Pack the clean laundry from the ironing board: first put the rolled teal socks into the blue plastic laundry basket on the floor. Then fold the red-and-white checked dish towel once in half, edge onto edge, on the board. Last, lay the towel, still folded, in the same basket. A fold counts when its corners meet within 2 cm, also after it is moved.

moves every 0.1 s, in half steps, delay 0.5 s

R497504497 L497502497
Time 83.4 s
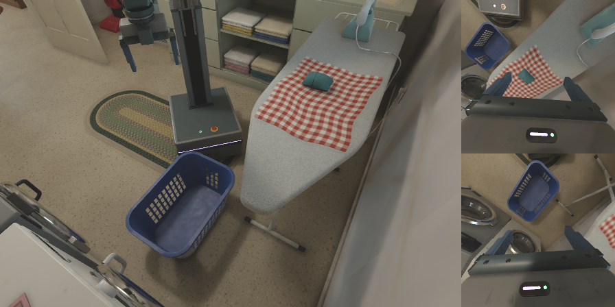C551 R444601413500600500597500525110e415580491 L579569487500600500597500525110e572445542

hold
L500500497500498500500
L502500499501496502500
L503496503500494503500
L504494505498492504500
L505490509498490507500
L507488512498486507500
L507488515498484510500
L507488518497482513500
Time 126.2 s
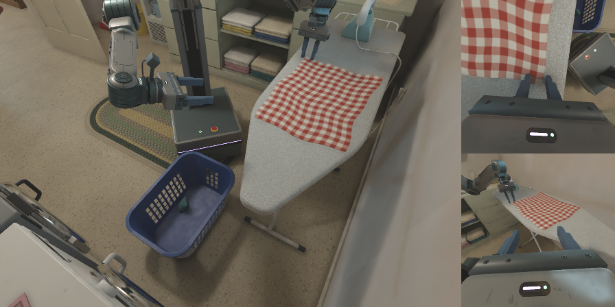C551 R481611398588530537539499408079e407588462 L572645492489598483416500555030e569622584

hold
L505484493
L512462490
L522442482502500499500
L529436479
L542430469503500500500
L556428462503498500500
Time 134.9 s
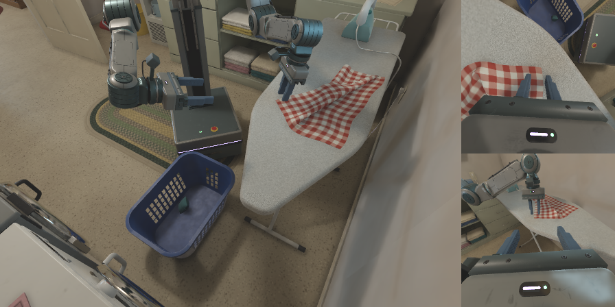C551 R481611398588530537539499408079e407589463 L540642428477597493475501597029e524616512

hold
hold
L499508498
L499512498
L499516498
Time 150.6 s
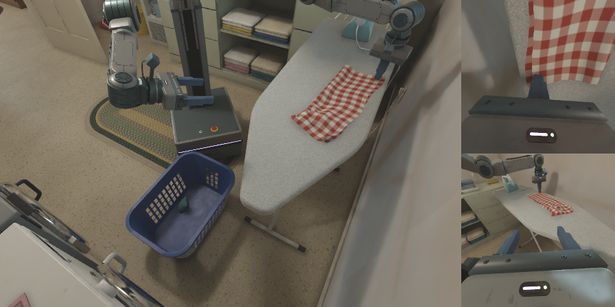C551 R481611398588530537539499408079e407589463 L630644455500600501424500566000e569590522

hold
L496534498
L494560499
L494566499
L496548498
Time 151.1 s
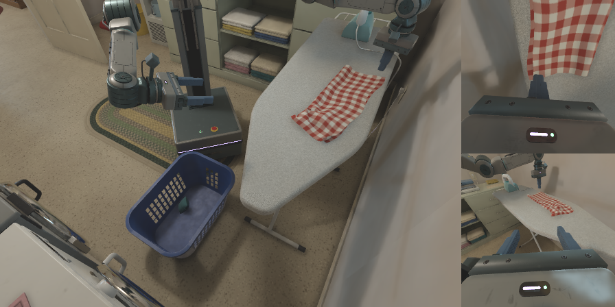C551 R480611398588530537539499408079e407589463 L630635455500600501424500566000e570589522

L497526497
L500512500
L508504501
L518504503
L526504507
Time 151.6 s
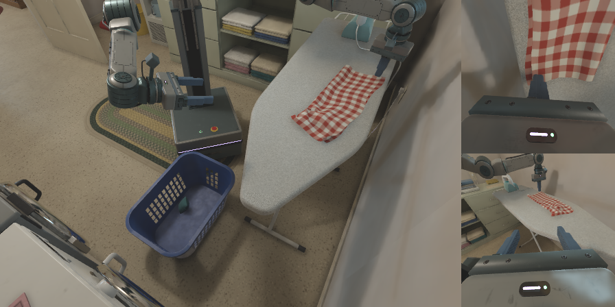C551 R480611398588530537539499408079e407589463 L629643455500600501424499566000e569591522

L526504507
L519504505
L508498501
L502468499
L492438494
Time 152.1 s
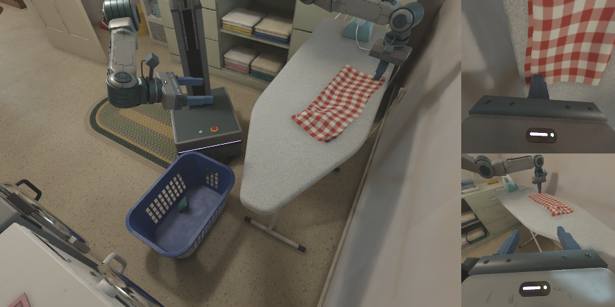C551 R480611398588530537539499408079e407589463 L630646456500600501425500566000e569590521

L470424470493502501500
L443434446487504503500
L420454424484504505500
L408470413481504505500
L404480405479506506500
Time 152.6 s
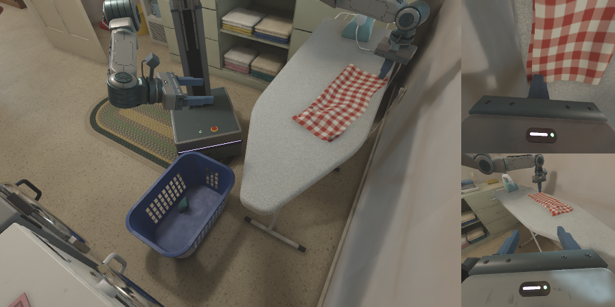C551 R481611398588530537539499408079e407589463 L634644457500600501424499566000e570585520

L404484405478506508500
L404484405478506508500
L403482406478506508500
L403482406479506506500
L404480405479504506500
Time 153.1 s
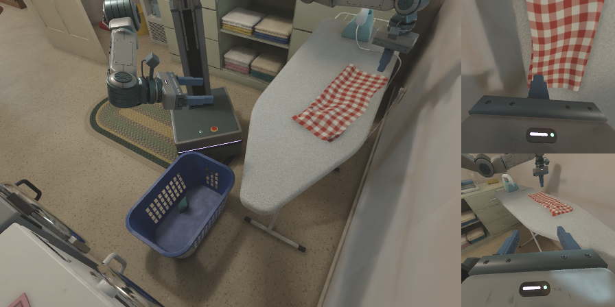C551 R480611398588530537539499408079e407589463 L623631446498600492426504567000e567589519

L404482405479504506500
L404482405477506506500
L404482405477506506500
L404482405477506506500
L404480405479506506500
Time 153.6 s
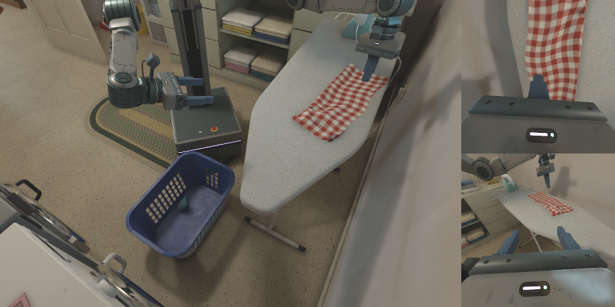C551 R481611398588530537539499408079e407589463 L602626425492597475429512569000e558592512

L404480405479506506500
L404480405479504506500
L409482411479504506500
L437488438485502504500
L468496467491502502500
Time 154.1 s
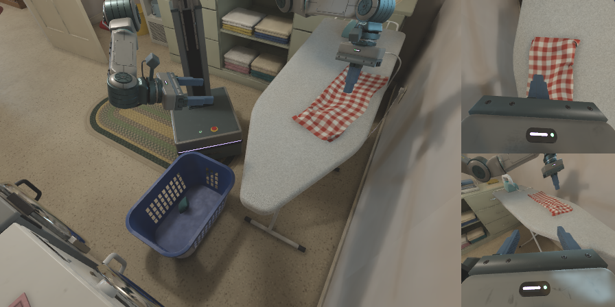C551 R481611398588530537539499408079e407589463 L581622405486591460431520569000e547591504

hold
hold
hold
L499504498
hold
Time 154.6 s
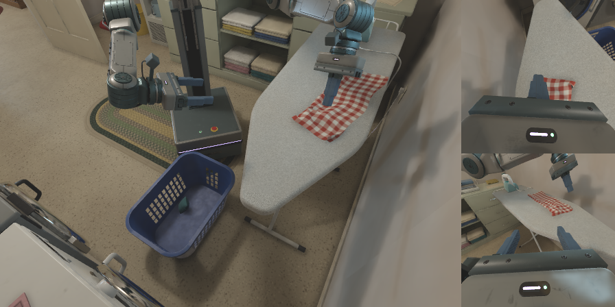C551 R480611398588530537539499408079e407589463 L561617386481583448432527568000e537585496

R498508494 L497508497
R501520494e508524506 L500518497e509518505
R501538494e508542506 L500536497e509536505
R501558494e508556506 L500556497e509552505
R499568493e509558505 L499568496e509556505
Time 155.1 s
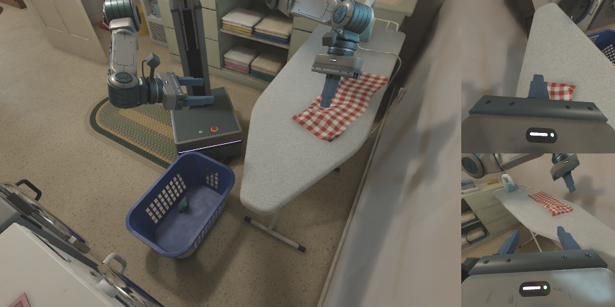C551 R481611398588530537539499408079e407589463 L560617385480582447432528568000e536585496

R499564493e509556505 L499564496e509556505
R501560494e508556506 L499558496e509554505
R499554496e508558506 L497552497e509552505
R499552496e508558506 L499550498e509552505
R499544496e508558506 L500542497e509550505
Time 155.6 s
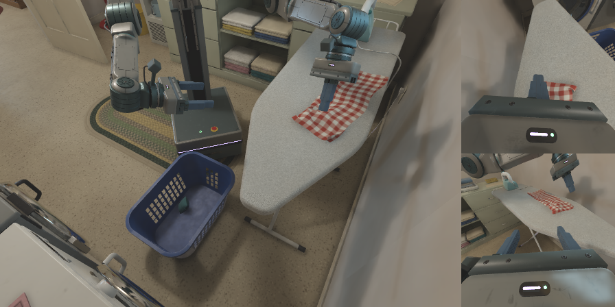C551 R481616398588531537539499408079e407594463 L560622385480582447432528568000e536590496

R499530493e508550506 L499528496e511538504
L499514496
hold
hold
L499504498
